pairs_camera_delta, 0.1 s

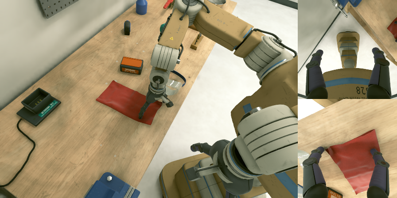R 19 42 817, -9 56 82, -77 49 -41, 124, tips 0 -70 146, 0 71 147. L 135 182 415, -8 56 82, -27 -81 52, 126, tips 0 75 146, 0 -74 147. Camera 709, 9 -56 -82

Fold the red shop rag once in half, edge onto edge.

R: position x=-1 y=-1 z=+0 rotation rx=+0.0 ry=+0.1 rz=-0.1 grip=-3 thumb thumb_x=+0 thumb_y=+0 thumb_z=+0 index index_x=+0 index_y=-3 index_z=+0 | L: position x=+0 y=+0 z=+0 rotation rx=+0.0 ry=-0.1 rz=+0.1
